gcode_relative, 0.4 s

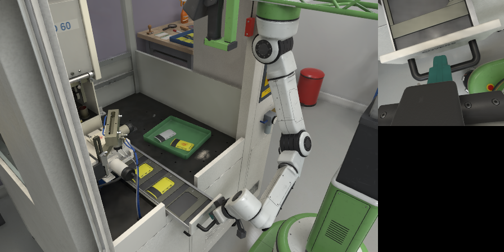R 285 356 64, 57 -7 -82, -12 -99 0, 0. Camera -110 929 962, 55 -61 -57, -74 -67 0

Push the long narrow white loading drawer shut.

G91 G1 X1.6 Y-0.9 Z-1.6 A0.0 B0.0 C0.0 S1.4
